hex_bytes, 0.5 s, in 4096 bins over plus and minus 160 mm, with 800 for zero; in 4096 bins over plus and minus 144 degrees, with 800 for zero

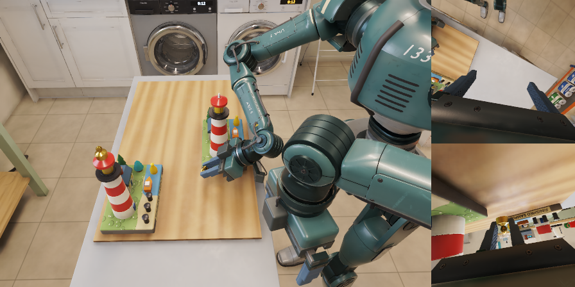R -33 674 546, -76 64 13, -17 0 -98, 24. L 108 446 218, 0 100 0, 27 0 -96, 110. Base. Camera 1595, -1 72 69, 100 1 0

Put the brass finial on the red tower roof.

58A80069A7E68027EBFFF800800800800800800000800800800
